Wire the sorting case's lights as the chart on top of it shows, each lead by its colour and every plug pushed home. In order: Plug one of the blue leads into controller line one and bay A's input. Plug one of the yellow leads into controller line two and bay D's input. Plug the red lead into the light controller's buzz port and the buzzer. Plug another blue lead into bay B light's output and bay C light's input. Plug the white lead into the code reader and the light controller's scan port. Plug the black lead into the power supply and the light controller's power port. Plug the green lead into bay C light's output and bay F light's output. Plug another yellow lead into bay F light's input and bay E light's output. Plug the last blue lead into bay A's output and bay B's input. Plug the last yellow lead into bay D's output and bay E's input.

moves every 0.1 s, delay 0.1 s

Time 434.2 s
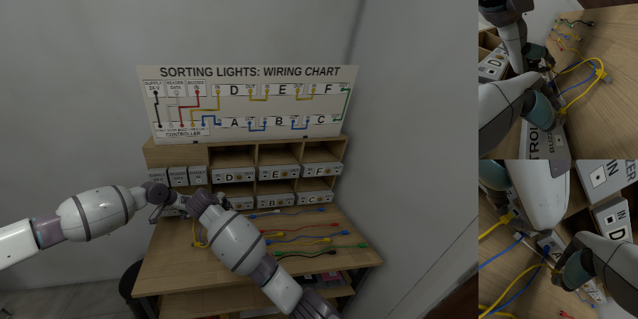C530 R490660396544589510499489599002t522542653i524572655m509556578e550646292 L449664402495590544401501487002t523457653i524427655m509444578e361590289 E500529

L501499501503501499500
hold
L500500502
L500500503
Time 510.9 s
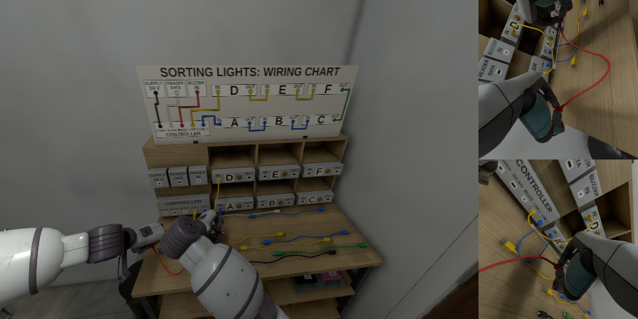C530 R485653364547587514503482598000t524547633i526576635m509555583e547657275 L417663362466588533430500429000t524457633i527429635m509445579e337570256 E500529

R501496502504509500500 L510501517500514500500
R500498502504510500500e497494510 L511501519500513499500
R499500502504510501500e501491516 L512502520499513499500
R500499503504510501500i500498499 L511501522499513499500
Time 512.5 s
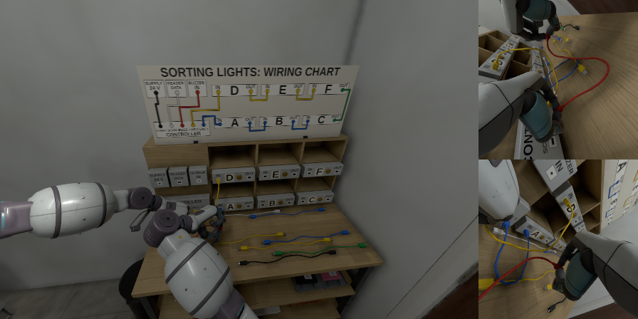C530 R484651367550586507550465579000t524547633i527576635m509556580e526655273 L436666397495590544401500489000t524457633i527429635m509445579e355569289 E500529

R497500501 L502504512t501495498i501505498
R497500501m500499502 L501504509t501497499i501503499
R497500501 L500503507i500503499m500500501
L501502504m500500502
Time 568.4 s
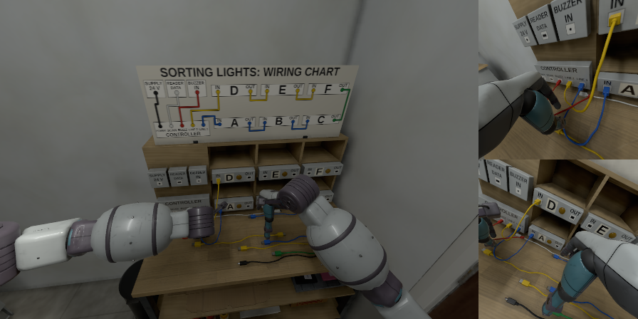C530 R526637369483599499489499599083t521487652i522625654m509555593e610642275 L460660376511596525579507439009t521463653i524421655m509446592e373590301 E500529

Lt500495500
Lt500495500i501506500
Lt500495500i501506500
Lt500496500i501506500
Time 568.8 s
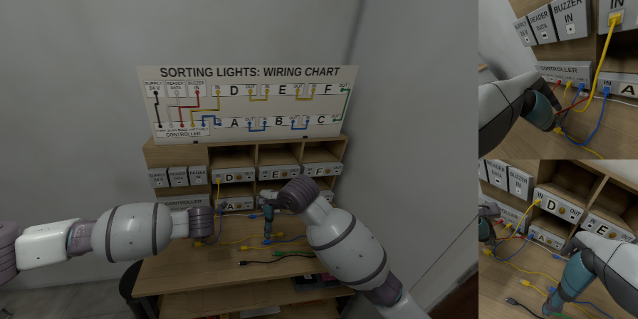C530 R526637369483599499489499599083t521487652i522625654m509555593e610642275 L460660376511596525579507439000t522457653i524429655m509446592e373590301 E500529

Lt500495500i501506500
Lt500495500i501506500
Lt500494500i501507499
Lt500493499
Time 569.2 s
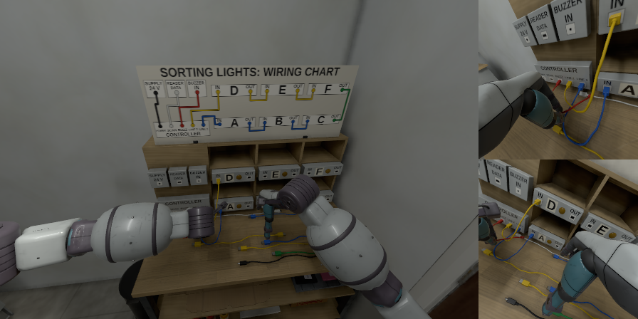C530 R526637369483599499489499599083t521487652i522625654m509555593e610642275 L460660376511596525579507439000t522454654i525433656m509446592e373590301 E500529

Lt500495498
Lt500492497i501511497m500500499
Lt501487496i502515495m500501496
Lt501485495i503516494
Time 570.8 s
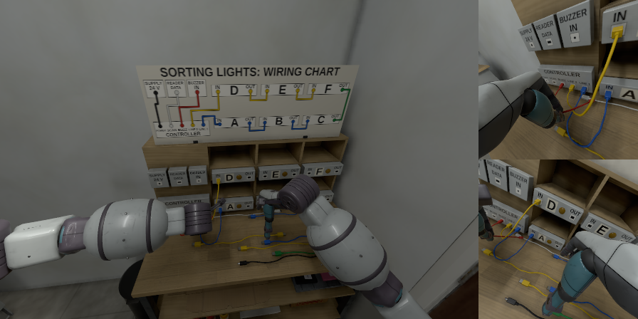C530 R526637369483599499489500599083t521487652i522625654m509555593e610642275 L459653374511596525579507439000t522453654i526433656m509444579e370587300 E500529

L497485497
L496485497
L495486497e494491497
L496485497
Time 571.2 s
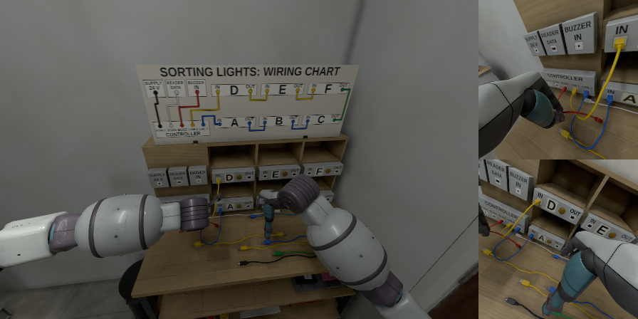C530 R526637369483599499489499599083t521487652i522625654m509555593e610642275 L457647373511596525579507439000t522453654i526433656m509444579e368584299 E500529

L496486497
L495489497500502499500
L495493497500505499500
L494496497500508499500
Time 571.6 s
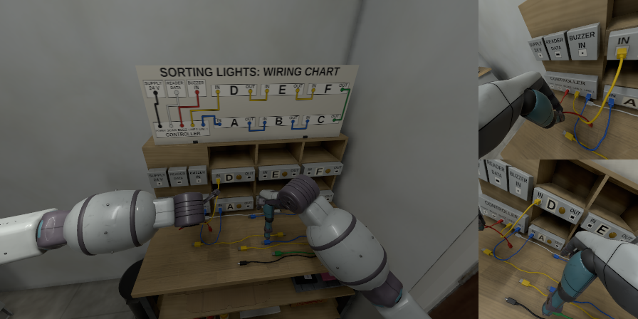C530 R526637369483599499489499599083t521487652i522625654m509555593e610642275 L455642372512596525577507436000t522453654i526433656m509444579e364581296 E500529

L494498497500509499500
L494497498500509499500
L494497498500509499500e486491487
L494498498501508499500
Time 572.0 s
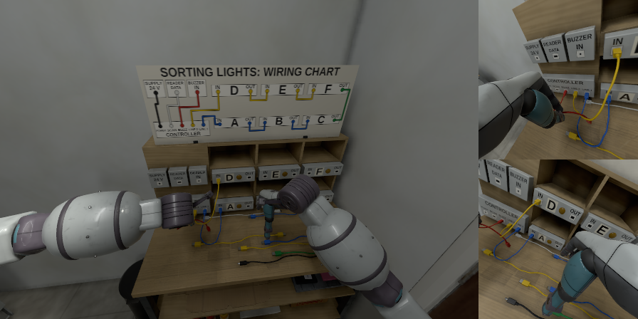C530 R526637369483599499489499599083t521487652i522625654m509555593e610642275 L453641371516596523568506427000t522453654i526433656m509444579e359578291 E500529

L494499498501508499500
L494498498501509499500
L494498498500509499500
L494498497500509499500
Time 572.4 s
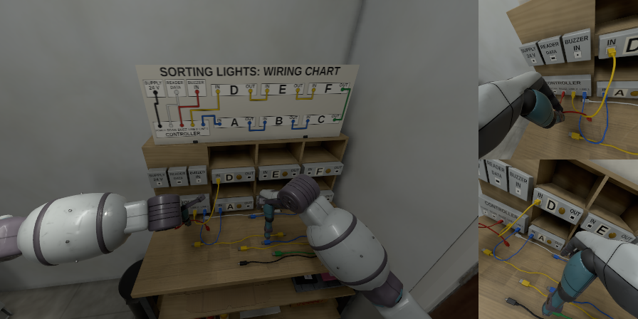C530 R526637369483599499489499599083t521487652i522625654m509555593e610642275 L451641370520596521558506419000t522453654i526433656m509444579e353576284 E500529

L494498498500509499500
L493498498501509499500
L494498497501509499500
L494498497501508499500e489491484
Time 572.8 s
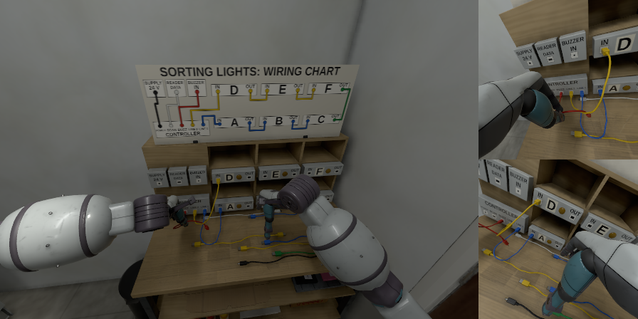C530 R526637369483598499489499599083t521487652i522625654m509555593e610642275 L448640369523595519547506412000t523453654i526433656m509444579e348574278 E500529

L494499498500508498500
L493499499500509498500
L492501499500509499500
L491500501500509499500
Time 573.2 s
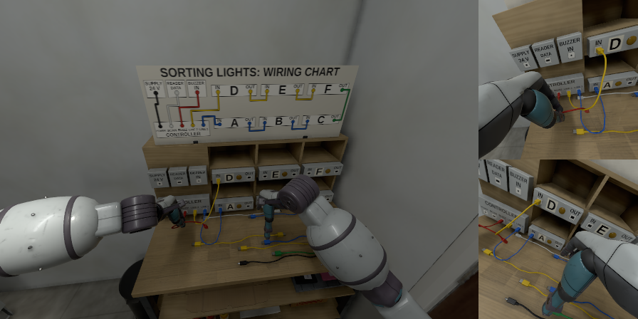C530 R526638369483599498489500599083t521487652i522625654m509555593e610642275 L446640368527595516535506407000t523453654i526433656m509444579e345571272 E500529

L491501501500509499500
L490502500501508499500
L491501500501508499500
L491501500500509499500
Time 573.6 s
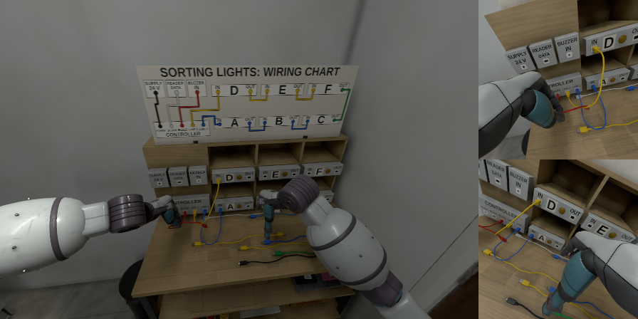C530 R526637369483599499489499599083t521487652i522625654m509555593e610642275 L442640368529595513523506403000t523453654i526433656m509444579e341569266 E500529

L491501501500509499500
L490501501500509499500
L491501500500509498500
L491501500501508498500
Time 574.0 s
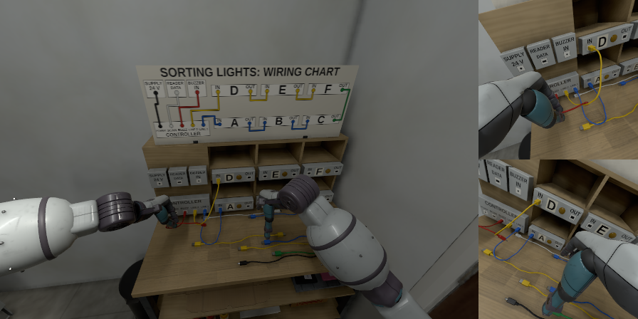C530 R526637369483599499489499599083t521487652i522625654m509555593e610642275 L438641369532594509510506401000t523453654i526433656m509444579e339567261 E500529

L491502500501508499500
L492501500500507499500
L494501500500506499500
L494500501500506499500
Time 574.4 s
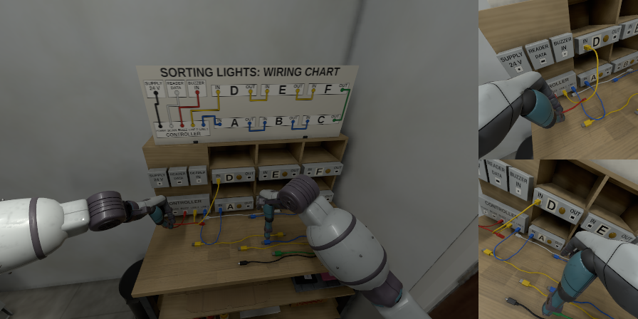C530 R526637369483599499489499599083t521487652i522626654m509555593e610642275 L435641368534594506500507400000t523453654i526433656m509444579e338566258 E500529

L495500501501505500500
L495500501501504500500
L497502500500503499500
L497501500500502499500
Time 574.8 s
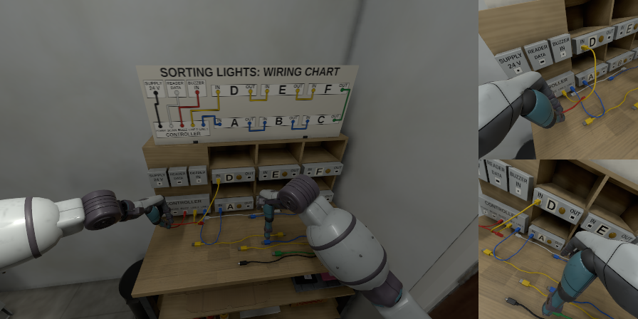C530 R526637369483599499489499599083t521487652i522626654m509555593e610642275 L433642369535594505494508401000t523453654i526433656m509444579e337565257 E500529

L498501499500502500500
hold
hold
hold
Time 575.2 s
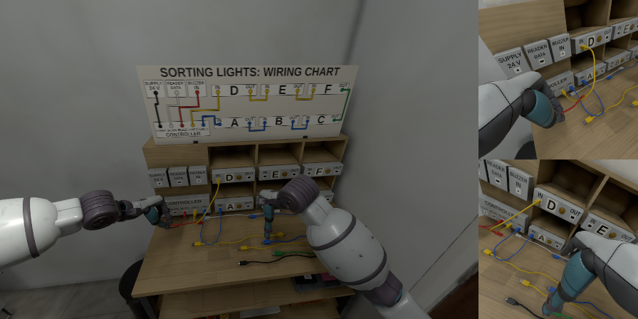C530 R526637369483599499489499599083t521487652i522626654m509555593e610642275 L433642368535594504492508401000t523453654i526433656m509444579e337565256 E500529

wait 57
L500500500500501500500
L500500500500502500500
L499499500500504500500
L498499500500505500500
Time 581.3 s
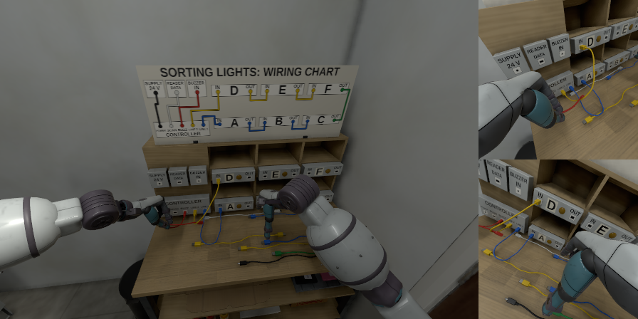C530 R526637369483599499489499599083t521487652i522626654m509555593e610642275 L433642368535594504490508401000t523453654i526433656m509444579e337565256 E500529

L497498501500507500500e500493501
L497498501500509500500
L497498500500510500500
L497500500499510500500
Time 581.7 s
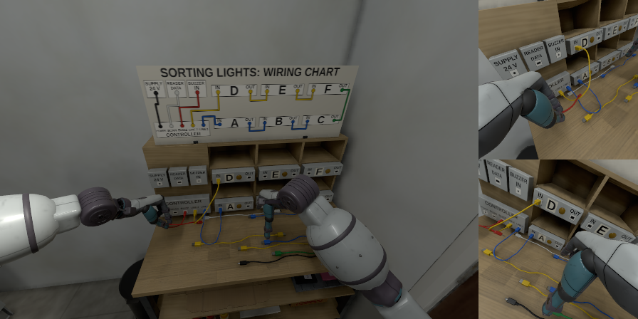C530 R526638369483599499489499599083t521487652i522626654m509555593e610642275 L432641369535594500479508403000t523453654i526433656m509444579e337563257 E500529

L498499501500510500500
L497498501500510500500
L497498501500510500500
L497498501500510499500
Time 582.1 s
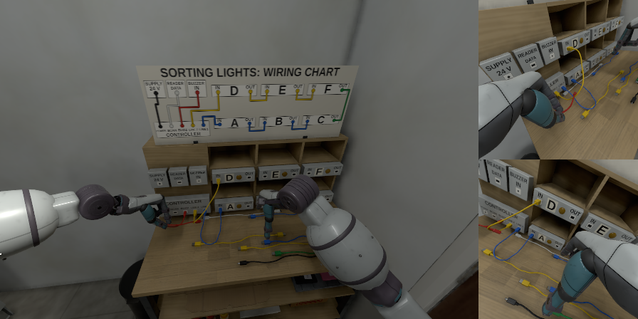C530 R526638369483599499489499599083t521487652i522626654m509555593e610642275 L431641369534594495465508407000t523453654i526433656m509444579e337563258 E500529

L498499500500510499500
L497499500500510500500
L497499501500510500500
L497499501499510500500
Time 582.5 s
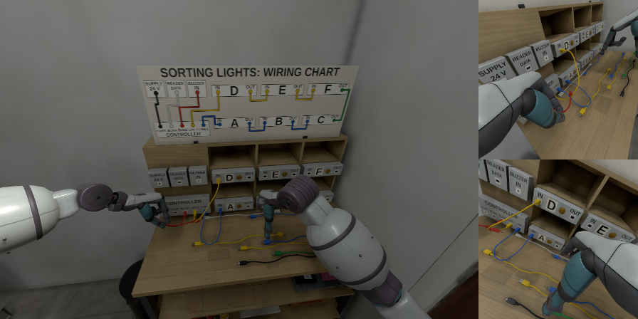C530 R526638369483599499489499599084t521487652i522627654m509555593e610642275 L430640369533594490451508413000t523453654i526433656m509444579e338564260 E500529

L497499500499510500500
L498498500500509500500
L497500500500509500500
L497499500500509500500
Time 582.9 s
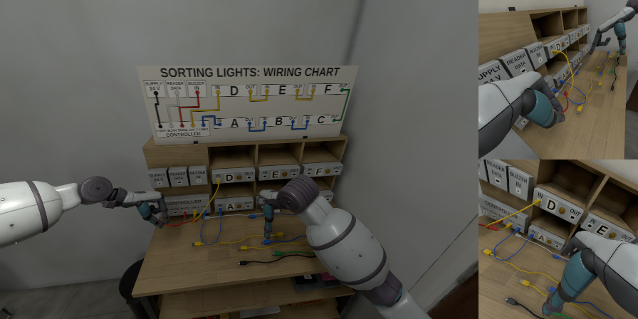C530 R526638369483599499489499599084t521487652i522627654m509555593e610642275 L428640368532594485440508421000t523453654i526433656m509444579e339565262 E500529

L498499501500509500500
L499499501499507500500e503499508
L499500500499505500500
hold
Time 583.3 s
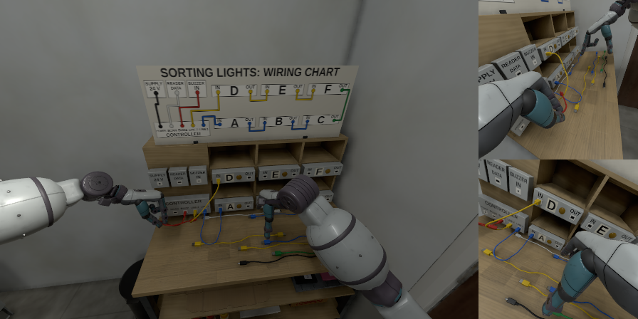C530 R526638369483599499489499599084t521487652i522627654m509555593e610642275 L427640368530594481431508428000t523453654i526433656m509444579e340566265 E500529

hold
hold
hold
hold
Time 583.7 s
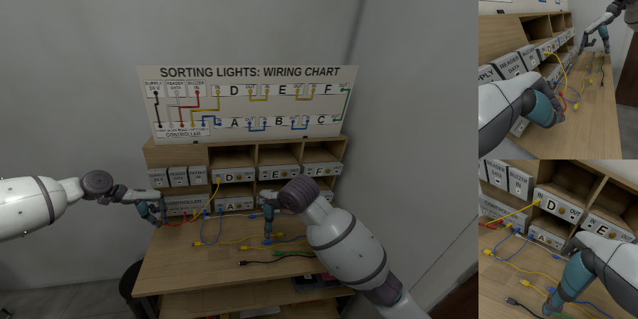C530 R526637369483599499489499599084t521487652i522627654m509555593e610642275 L427639368530594481430508429000t523453654i526433656m509444579e340566265 E500529

hold
hold
hold
hold
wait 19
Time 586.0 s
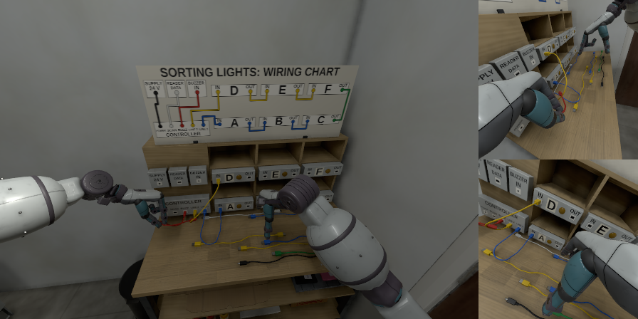C530 R526637369483599499489499599084t521487652i522627653m509555593e610642275 L427639368530594481430508429000t523453654i526433656m509444579e340566265 E500529

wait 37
L499500500
L498500501
L496500502
L495500502
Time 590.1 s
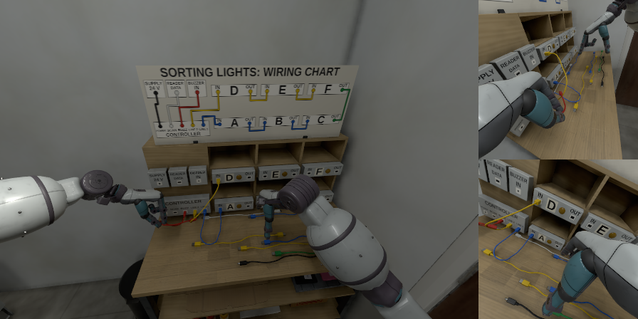C530 R526637369483599499489499599084t521487652i522627653m509555593e610642275 L427639369530594481430508429000t523453654i526433656m509444579e340566265 E500529

L493501503500499501500
L492501504500498501500
L492501504500498500500
L492501503
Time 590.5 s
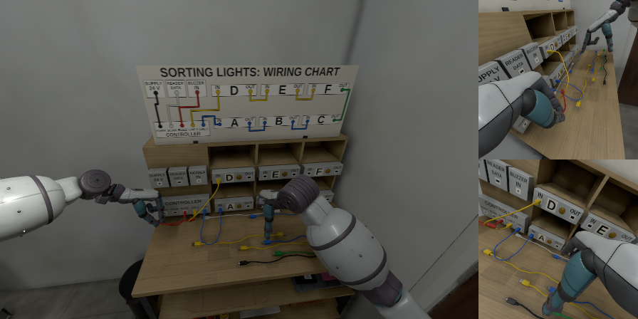C530 R526637369483599499489499599084t521487652i522627653m509555593e610642275 L423640370530594481431507428000t523453654i526433656m509444579e340566265 E500529

L491501503501499500500
L491500504501498500500
L492501504500498500500
L493501504500498500500
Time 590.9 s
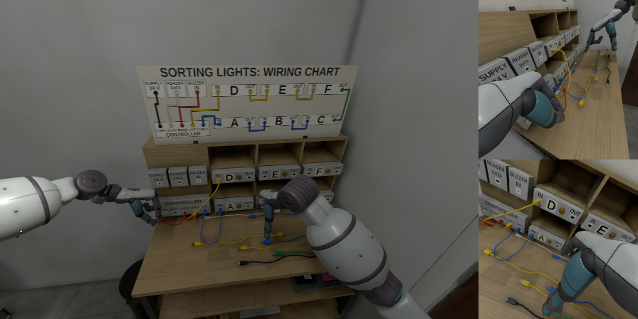C530 R526637369483599499489499599084t521487652i522627653m509555593e610642275 L420640372530594483433508426000t523453654i526433656m509444579e340566264 E500529

L492502504
L491502504500498500500
L492502504
L492501503500498500500
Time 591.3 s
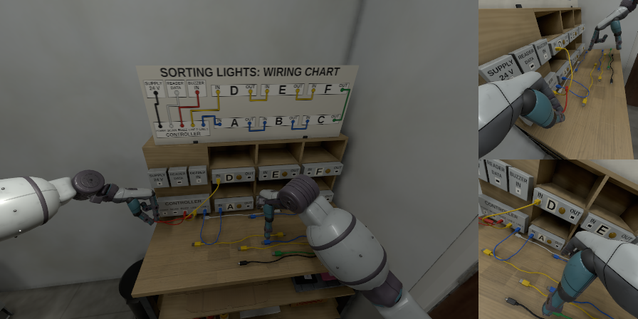C530 R526637369483599499489499599084t521487652i522627653m509555593e610642275 L416641373531594483435508424000t523453654i526433656m509444579e340566263 E500529

L492501503
L492501504500499500500
L492501504500498500500
L492500505
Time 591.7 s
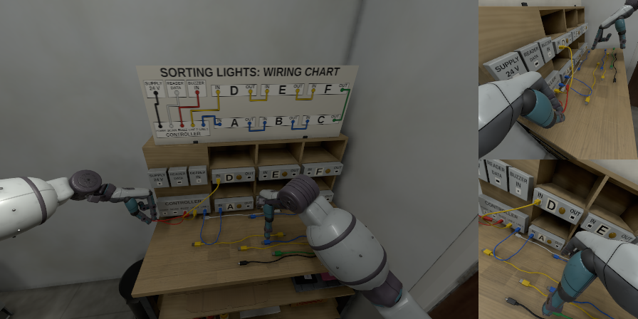C530 R526637369483599499489499599084t521487652i522627653m509555593e610642275 L413641375531594484437508423000t523453654i526433656m509444579e340567263 E500529

L493500504500499501500
L494500503500499501500
hold
L497500501
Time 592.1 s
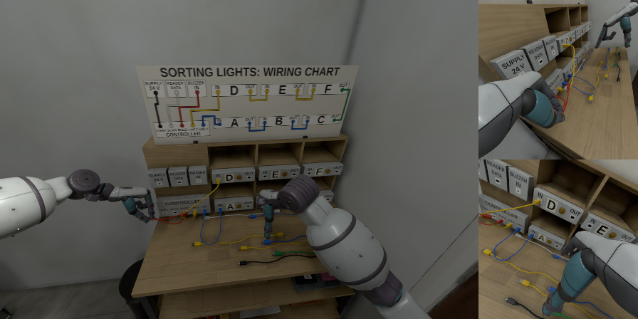C530 R526637369483599499489499599084t521487652i522627653m509555593e610642275 L411642376531594484438507422000t523453654i526433656m509444579e340567263 E500529

hold
hold
hold
hold
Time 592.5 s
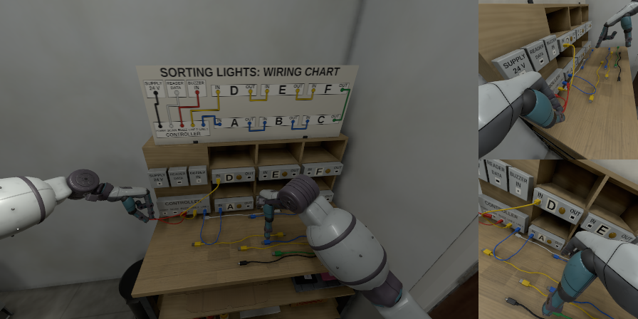C530 R526637369483599499489499599084t521487652i522627653m509555593e610642275 L410642377531594484438507422000t523453654i526433656m509444579e340567263 E500529

hold
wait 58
L499500500
L496501500
L494501500e499497500
